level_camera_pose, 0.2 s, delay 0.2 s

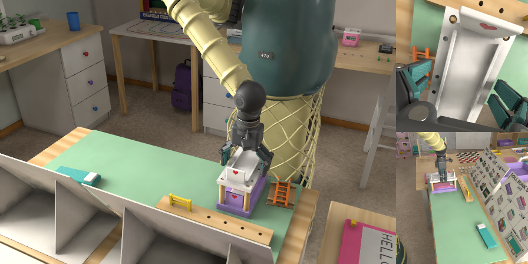R 136 661 880, 1 100 0, -90 0 43, 112. Camera 774, 0 52 85, 100 1 0
R534665470501600500410500543112

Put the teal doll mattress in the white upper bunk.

R534663470501600501410500543112
